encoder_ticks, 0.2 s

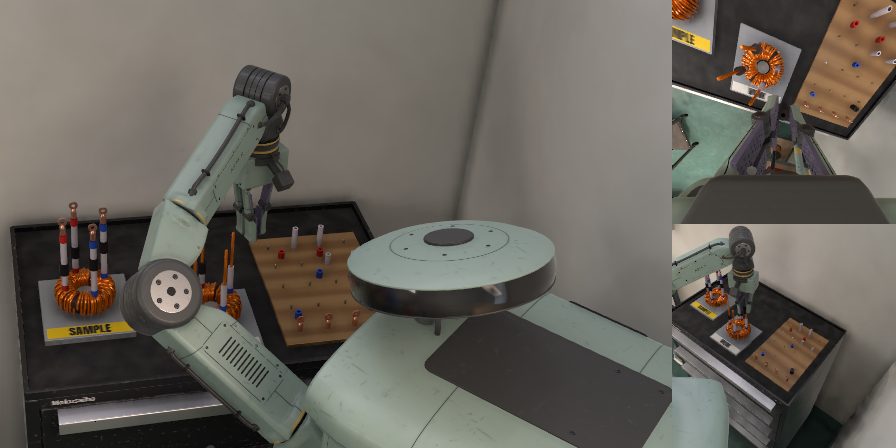R joints -25 122 60 90 -126 -115 -62, 578 -212 203, 0 -1 -100, -34 -94 1, 13. Torso joints 618. Base. Camera -288 1022 1244, 41 -72 -56, -83 -56 10
1762,3440,2728,3068,611,739,1339,13,618,0,0,2048

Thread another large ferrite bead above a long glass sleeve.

1705,3440,2725,3076,610,737,1388,0,619,0,0,2048
